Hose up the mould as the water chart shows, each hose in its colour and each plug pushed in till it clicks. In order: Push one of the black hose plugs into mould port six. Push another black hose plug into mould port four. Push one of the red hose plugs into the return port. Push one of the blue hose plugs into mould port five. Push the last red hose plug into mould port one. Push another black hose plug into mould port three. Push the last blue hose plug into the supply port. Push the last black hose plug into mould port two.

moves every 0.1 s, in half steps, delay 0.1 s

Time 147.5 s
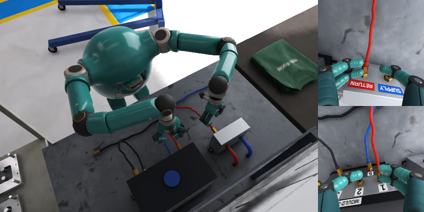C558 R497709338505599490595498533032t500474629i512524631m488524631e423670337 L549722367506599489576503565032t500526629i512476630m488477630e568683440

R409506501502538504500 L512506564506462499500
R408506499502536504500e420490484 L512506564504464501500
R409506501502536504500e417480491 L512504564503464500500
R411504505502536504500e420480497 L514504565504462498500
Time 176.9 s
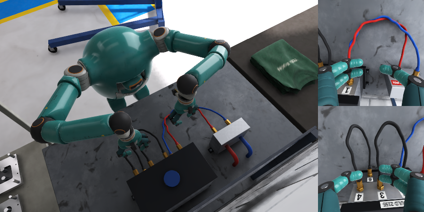C558 R461708326507600496587496550033t500474630i512524631m488524631e385669332 L514706359499600494587503549033t500526630i512476630m488476631e555669421

R462490515
R481496508
hold
hold
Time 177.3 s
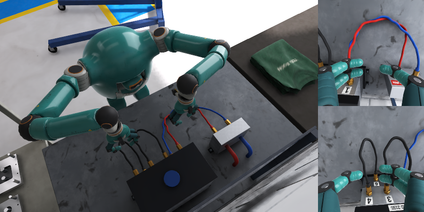C558 R452706330506600496587496550033t500474630i512524631m488524631e376668333 L514706359499600494587503549033t500526630i512476630m488476631e555669421

hold
hold
hold
hold
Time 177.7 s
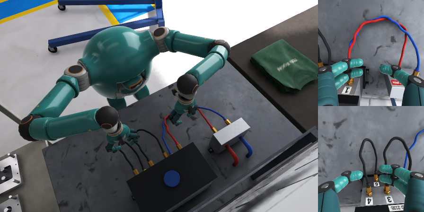C558 R452706330506600496587497550033t500474630i512524631m488524631e376668333 L514706359499600494587503549033t500526630i512476630m488476631e555669421

hold
hold
hold
hold
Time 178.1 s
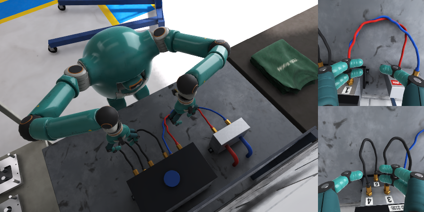C558 R452706330506600496587497550033t500474630i512524631m488524631e376668333 L514706359499600494587503549033t500526630i512476630m488476631e555669421

done
